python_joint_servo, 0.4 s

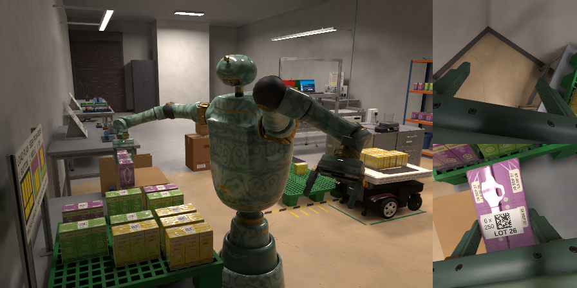R joints 93 88 -103 62 -90 95 -139, 355 -642 360, 9 33 -94, 97 -22 1, 75. L joints 129 26 88 135 55 131 -18, 220 557 515, 74 16 -66, 21 -98 0, 110. Torso joints 322. Base. Camera 920 1043 838, -56 -80 -22, -82 57 0
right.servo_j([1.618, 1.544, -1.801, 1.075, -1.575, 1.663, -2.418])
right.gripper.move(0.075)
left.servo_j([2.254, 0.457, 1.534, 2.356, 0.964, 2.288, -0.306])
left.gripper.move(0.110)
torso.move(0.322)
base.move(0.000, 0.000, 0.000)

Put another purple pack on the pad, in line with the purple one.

right.servo_j([1.586, 1.526, -1.815, 1.046, -1.530, 1.629, -2.433])
right.gripper.move(0.090)
left.servo_j([2.253, 0.456, 1.535, 2.358, 0.965, 2.288, -0.307])
